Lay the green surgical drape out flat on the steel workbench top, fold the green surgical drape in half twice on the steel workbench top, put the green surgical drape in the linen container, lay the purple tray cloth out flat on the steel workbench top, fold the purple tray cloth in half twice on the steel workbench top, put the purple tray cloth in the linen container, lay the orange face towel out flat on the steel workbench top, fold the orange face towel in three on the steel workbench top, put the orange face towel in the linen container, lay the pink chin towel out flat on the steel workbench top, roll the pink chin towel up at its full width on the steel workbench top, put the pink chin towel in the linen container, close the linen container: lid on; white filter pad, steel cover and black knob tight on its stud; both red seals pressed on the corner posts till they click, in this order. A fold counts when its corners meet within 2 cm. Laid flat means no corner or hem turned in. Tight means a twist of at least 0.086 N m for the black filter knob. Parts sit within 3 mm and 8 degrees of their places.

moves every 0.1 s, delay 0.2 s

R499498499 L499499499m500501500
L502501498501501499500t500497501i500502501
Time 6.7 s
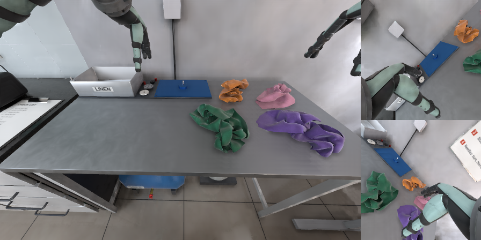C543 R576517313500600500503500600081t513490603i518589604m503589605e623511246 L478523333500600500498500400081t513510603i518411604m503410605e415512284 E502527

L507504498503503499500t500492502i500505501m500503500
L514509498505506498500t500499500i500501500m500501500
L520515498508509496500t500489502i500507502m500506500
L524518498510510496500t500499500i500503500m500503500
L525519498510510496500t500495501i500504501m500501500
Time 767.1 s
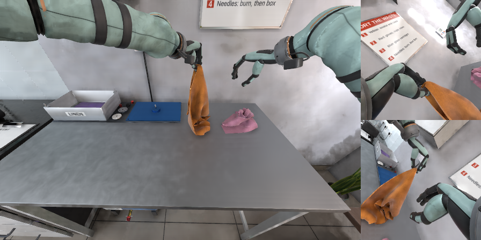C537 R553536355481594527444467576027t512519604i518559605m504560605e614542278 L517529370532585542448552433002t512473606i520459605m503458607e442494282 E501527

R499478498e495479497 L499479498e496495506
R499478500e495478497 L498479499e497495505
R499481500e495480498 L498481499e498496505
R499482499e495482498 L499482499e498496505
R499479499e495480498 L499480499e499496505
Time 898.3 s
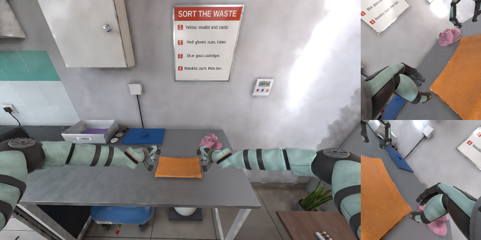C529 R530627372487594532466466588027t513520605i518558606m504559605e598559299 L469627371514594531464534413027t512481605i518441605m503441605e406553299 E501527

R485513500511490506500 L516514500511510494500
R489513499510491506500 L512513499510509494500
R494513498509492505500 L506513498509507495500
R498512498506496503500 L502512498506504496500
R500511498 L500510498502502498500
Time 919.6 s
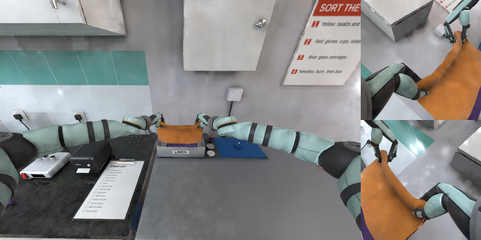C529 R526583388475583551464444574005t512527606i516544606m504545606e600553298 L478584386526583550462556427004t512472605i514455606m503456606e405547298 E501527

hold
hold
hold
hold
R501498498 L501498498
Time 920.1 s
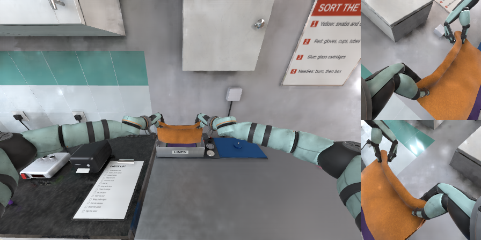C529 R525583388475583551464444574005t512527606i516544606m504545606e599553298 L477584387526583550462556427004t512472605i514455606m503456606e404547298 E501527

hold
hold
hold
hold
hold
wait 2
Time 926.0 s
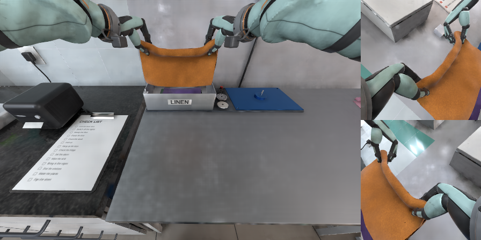C543 R525522358475583551464444574005t512527606i516544606m504545606e603515275 L477522356526583550462556427004t512472605i514455606m503456606e400508271 E501527

hold
hold
R501499507 L500498508
R502498518 L501498519
R503499531501500500500 L502500532501500500500
R503500540501500501500 L502501541502499499500
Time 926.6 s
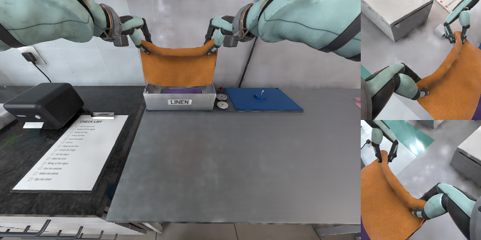C543 R525521362475583551464444574005t512527606i516544606m504545606e601516277 L477522361526583550462556427004t512472605i514455606m503456606e402509273 E501527

R502502540501500501500 L501502541
R502502535502500501500 L501502536
R502503530 L500503530503499499500e523510518
R501506528503501501500e477511514 L500506527e521512516
R500510526 L500509526503500499500
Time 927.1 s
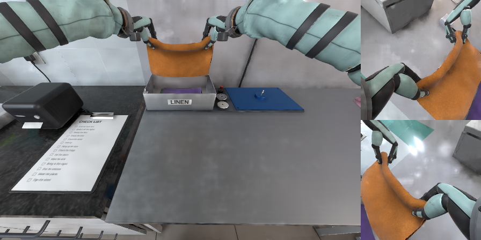C543 R526523382474582551464442573005t512527606i516544606m504545606e590520285 L478524381527581551463558427004t512472605i514455606m503456606e414513283 E501527

R501511523503500501500 L500512524503500499500
R501515520503500501500 L500515521503499499500
R501515517503501501500 L500514517503499499500
R501513511 L500513511
R500511506502500500500 L500511506502500499500
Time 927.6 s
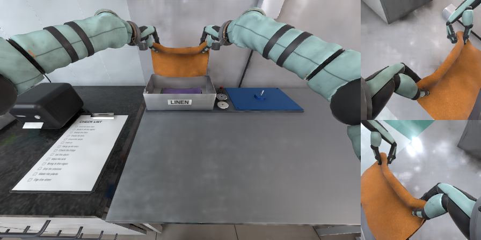C543 R526530394472579554465439571005t512527606i516544606m504545606e582526290 L478530394528579554464561430004t512471605i514455606m503456606e421520289 E501527

R500510503502500500500 L500510503
R500512502 L500511502
R501511502 L500511502
R500510502 L501510502501500500500
R500511500501500501500 L500510500
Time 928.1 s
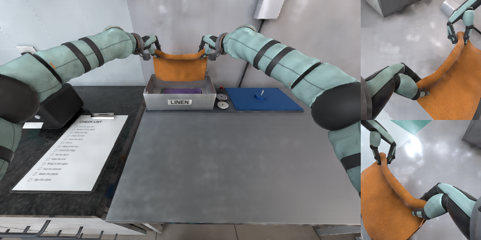C543 R526538399472578556466437570005t512527606i516544606m503545606e578532292 L478538398529578556465563431004t512471605i514455606m503456606e424527293 E501527

R500511499 L500510499501499500500
R500510499 L500510499
R500510498 L500510499501500500500
R500507497 L501508498
R500504497 L501505497
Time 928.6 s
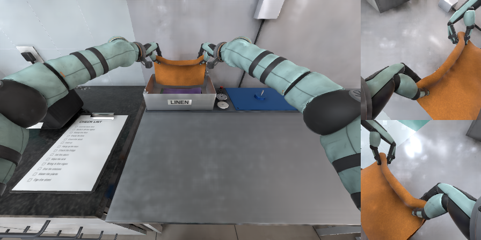C543 R526544401471577557466436569005t512527606i516544606m503545606e578536293 L477544400529577557465564431004t512471605i514455606m503456606e424530293 E501527

hold
R500499496501500500500 L500499496
hold
hold
hold
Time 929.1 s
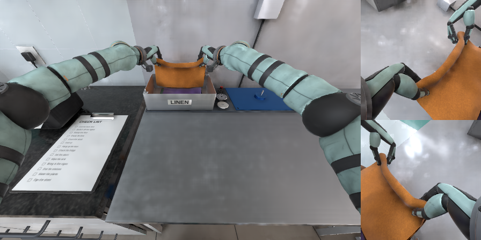C543 R526546401471577557466436569005t512527606i516544606m503545607e578537293 L478547400529577557465564432004t512471605i514455606m503456606e424532294 E501527

hold
hold
R500498495
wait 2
R500499496
hold
R500500496 L501500496
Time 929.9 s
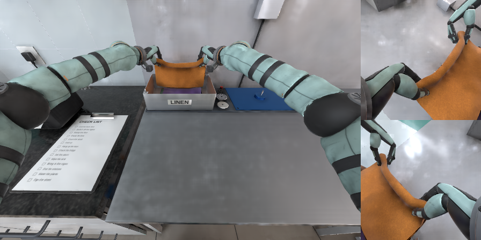C543 R526546400471577557466436569005t512527606i516544606m503545607e579537293 L478547400529577557465564432004t512471605i514455606m503456606e424532294 E501527

R499502496499501500500 L501502496499500500500
R499505495498501499500 L500505495
R500508494498500498500 L500508493498500501500e501500500
R500509492498500498500 L500510492497500502500
R500509491497500499500 L500509491497500502500
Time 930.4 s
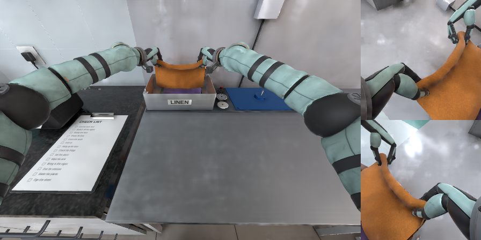C543 R525548400472578556466437570005t512527606i516544606m503545606e580537293 L478549400529578556465563431004t512471605i514455606m503456606e424531293 E501527

R500510491497500499500 L501509491497499502500
R500509492497500498500e501499500 L501508491497499502500
R500507491496500498500 L501507490496500502500
R499506489495501498500 L500507489496499502500
R499506488495501498500 L501507487496499502500
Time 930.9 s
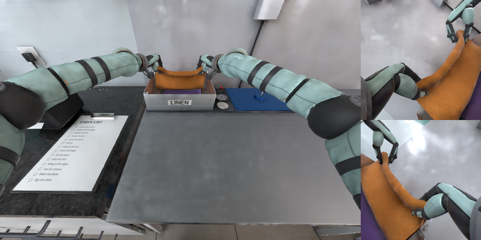C543 R525554397474581552464442573005t512527606i516544606m504545606e582537292 L478554397526581552463558427004t512471605i514455606m503456606e422530293 E501527

R500506487495501498500 L501506487495499502500
R500506487495501497500 L500506487495499502500
R500507488496501497500 L500507487495499503500
R500507488495501498500 L500507488495499503500
R500506489494501498500 L500506488495499503500
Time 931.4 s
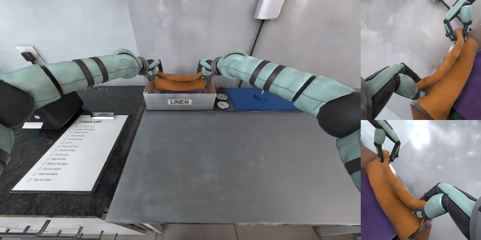C543 R525559392478587545463450579005t512527606i516544606m504545606e584535291 L478559392523586545462550422004t512472605i514455606m503456606e420528292 E501527

R500506489494501497500 L500506488495498503500
R500506488494502497500 L501506488494498503500
R500506488494502497500 L501505488494498503500
R500506488494502497500 L501505488494499503500e504496500
R500505488494502497500 L500506488494499503500
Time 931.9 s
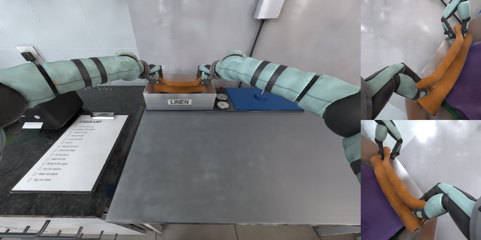C543 R525563386483592536463460584005t512527606i516544606m504545606e586534290 L478563386517592537462540417004t512472605i514455606m503456606e419526291 E501527

R500504488494501497500 L500505488494498503500
R500504488494501497500 L500505489493498503500
R500505489493502497500 L501505489493498503500
R500504490494502497500 L501504490495499502500
R501502492496501498500 L500502492496499501500
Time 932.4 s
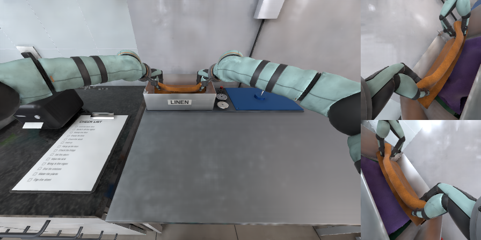C543 R525567381489596526464471589005t512527606i516544606m504544606e586532290 L478567380511596526463528412004t512472605i514455606m503456606e419523290 E501527

R501500495 L500500494
L500499497499500501500
hold
hold
hold
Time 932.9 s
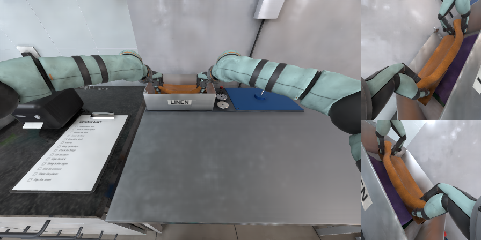C543 R525569378492598520465478591005t512527606i516544606m504544606e586531290 L478569377508598520464522409004t512472605i514455606m503456606e420523290 E501527

R500499497 L500499497
R500500496499501500500i500486494 L500500495500499500500i502514495
R500500494498502499500t502519493i501490496m500494497 L500500494499498501500t502483494i503511496m501505497
R500499493t501511497i500498499m500499499 L500500493498498501500t501491497i504503498m500500498
R500499494498501499500t499501499i498508500m500508499 L500500494498499501500t501501499i503492500m500491499
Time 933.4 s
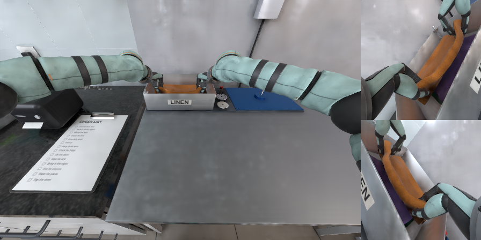C543 R525570377492598519466479592005t513527606i520543606m504545606e586531290 L478570376508598520464521409004t512472605i514455606m503456606e419522290 E501527

R500499495497502499500t499506499i499504500m500503499 L500499495497499501500t499496499i501497499m500497499
R499498496497502499500t500501499i499509499m500507499 L500498496497498501500t499501499i500493499m500493499
R499498497497502499500t500503498i498504498m500502499 L501497496497498501500t499500499m500497500
R500498496496502499500t500496498i498509498m500508499 L501497496496498502500t499507499i500490499m500491500
R500497495496502498500t500499499i499504499m500504500 L501497496496498502500t499504499i500494499m500497500
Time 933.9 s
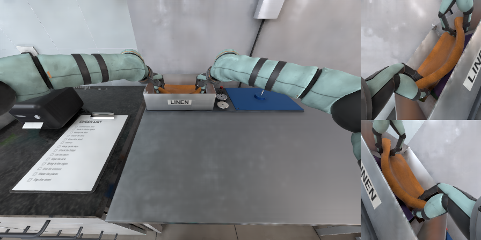C543 R525570375495599515468484594011t513527605i518551605m503551605e585530290 L478570374506599515467516407012t513473605i518449605m503449605e420521289 E501527

R500496495496502498500t500492499i500508500m500508500 L500496495496498501500t499508500i500494500m500494500
R500494495496501499500t500494500i501503501m500504500 L500495494496498501500t500504501i500498501m500497500
R499492496497501499500t500489500i501507501m500508500 L500493495497499501500t500508501i500494501m500492500
R500491497498501499500t500495501i501502501m500503501 L500491497498500501500t501503500i500498500m500497500
R501488497t500492501i500507501m500507501 L500487498t500507500i500493500m500493500
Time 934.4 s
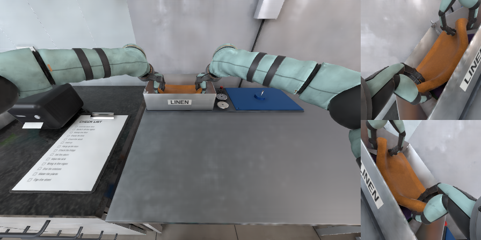C543 R525569373498600507471492595026t513521604i517560605m503559605e583528290 L478569372503600507470508405028t512481604i518440605m503441605e422520290 E501527

R500484497499500500500t500497500i500503500m500502500 L500484498t500501500i500499500m500499500
R500481497500500500500t500493500i500507500m500507500 L500482497t500506500i500494500m500494500
R501480497502500501500t500499500i500501500m500501500 L500480496501499500500t500502500i500499500m500498500
R501478496503500501500t500494500i500506500m500506500 L500478496503499499500t500507500i500493500m500493500
R500476495503500501500t500498500i500502500m500501500 L500476496503500499500t500502500i500499500m500499500e501491496
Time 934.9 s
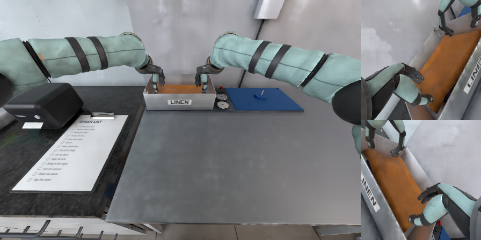C543 R525562372498600506472494596042t512512604i518567605m503567605e582525290 L478562371502600506470507405040t512487605i518434605m503434605e423517289 E501527

R500474493504499501500t500495500i500504500m500504500e501489497 L500474494504501499500t500505500i500496500m500496500
R500472491505498501500t501500500i500499500m500499500e505488494 L500472491505503499500t501500500i500501500m500501500
R499470487505497502500e508489493 L500469487505503498500
R500471485504497502500t500503500i500498500m500497500 L500470484504502498500t500497500i500502500m500502500
R501475487503498501500t500504500m500499500 L500476487503502499500t500495500i500503500
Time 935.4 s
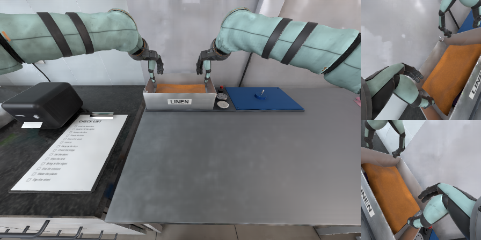C543 R525548369496599514470486594049t513508604i518570605m503570605e585518286 L478548368505599514468515406049t513491605i518430605m503430605e420510285 E501527

R501483491502499501500t500509499i500495499m500497499 L500484491503502499500t500498500i500501500m500501500
R500491496t500501500i500499500m500499500 L499491495
Lt500501500
Rm500501500 L500498499
Rt500498500
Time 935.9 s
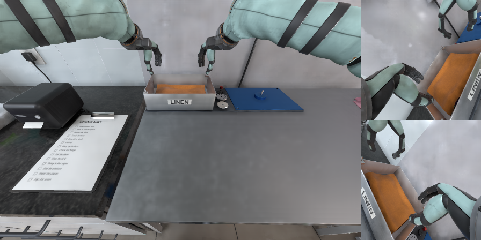C543 R525539365493598518468481593041t513513604i518567605m503567605e589515284 L478539364507598519466520408044t513488605i518432605m503432605e416507281 E501527

hold
Rt500499500
R500498499
R501498500 L500499498
hold
R500499499501500500500
hold
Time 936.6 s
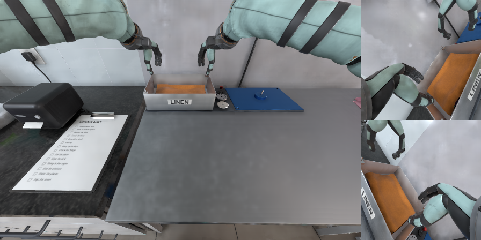C543 R525539365493598518468481593044t513511604i518568605m503568605e588515284 L478539364507598519466520408044t513489605i518432605m503432605e416506281 E501527

hold
R500499499
L500499499
Re497499501 L500500499e503499502
R500499499e497496500 Le503496502
R500499498e497495500
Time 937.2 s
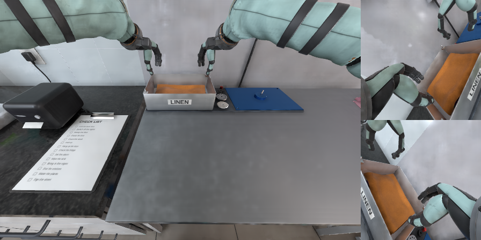C543 R525539365493598519468480593044t513511604i518568605m503568605e588515284 L478539364507598519466520408044t513489605i518432605m503432605e416507281 E501527

Re497496500
Re496496500 Le505495501
R501501500e496494499 L500501500e505493501
Re495492499 Le504492501
Re495490498 L500499498500500500500e505489500
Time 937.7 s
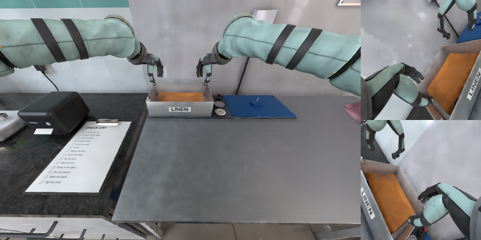C541 R525547370493598519468480593044t513511604i518568605m503568605e588519287 L478547369507598519466520408044t513489605i518432605m503432605e417511285 E501527

Re494491498 Le507490500
Re494493499 Le506493501
Re494493499 Le506493501
R500498500500500500500e493490498 L500498500e506490500
Re493491498 Le506491500
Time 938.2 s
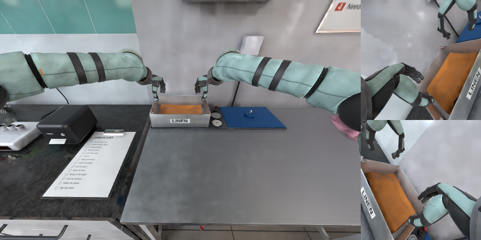C537 R526561377493598519468480593044t513511604i518568605m503568605e587527293 L478561376507598518466520408044t513489605i518432605m503432605e418518291 E501527

Re493490498 Le507490500
Re493492498 Le507491500
Re493492498 Le508492500
Re492492498 L500499499e507492500
Re492492498 Le507493500
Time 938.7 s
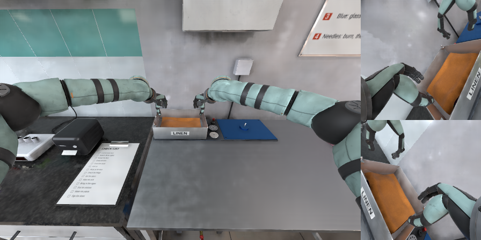C534 R526576385493598518468481593044t513511604i518568605m503568605e585535299 L478576384507598518466520408044t513489605i518432605m503432605e421526298 E501527

Re492491498 Le508492500
R500498498e492492498 Le508493500
Re492493498 Le508494500
Re492494499 L500498498e507495500
Re493495499 Le506496500
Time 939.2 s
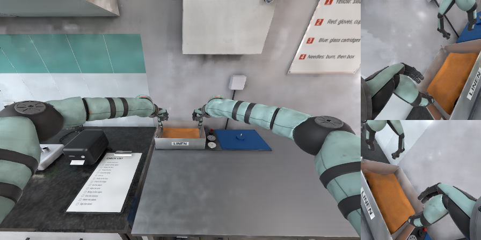C531 R526590392493598518468481593044t513511604i518568605m503568605e582543303 L478590390507598518466519408044t513489605i518432605m503432605e424534303 E501527

Re494496499 L500498499e506497501
R500497498e495497499 Le505498500
Re495497499
hold
L500497497
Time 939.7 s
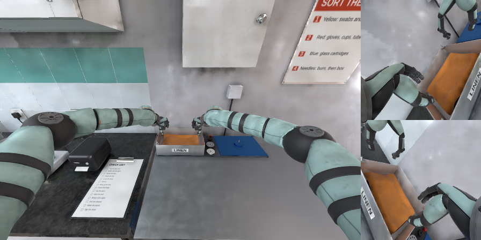C530 R526599395493598518468481593044t513511604i518568605m503568605e580548305 L478599394507598518466520408044t513489605i518432605m503432605e426540306 E501527

Re496500501 Le503500501
hold
hold
hold
hold
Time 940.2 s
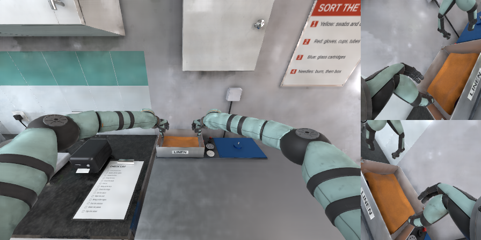C529 R526601396493598518468481593044t513511604i518568605m503568605e579549306 L478601394507598518466520408044t513489605i518432605m503432605e427540307 E501527

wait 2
B500497500
B499492500
L502498498 B498486500
B497480500
B496474501
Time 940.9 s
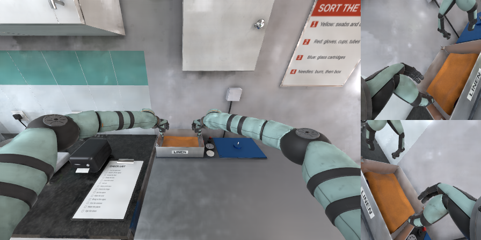C529 R526601396494598518468481593044t513511604i518568605m503568605e582549305 L479601394507598518466520408044t513489605i518432605m503432605e430540306 E501527

B495468501
B494462500
B494457500
B493453501
B492449501
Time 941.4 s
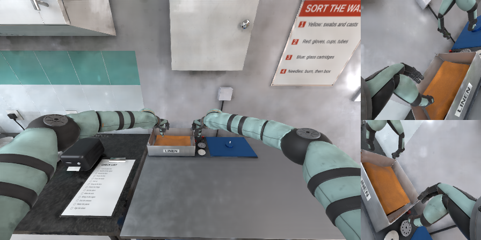C529 R526601396494598518468481593044t513511604i518568605m503568605e580549306 L479601394507598518466520408044t513489605i518432605m503432605e428540307 E501527

R501498498 B492444501
B492440501
B491437500
B490434500
B490433501
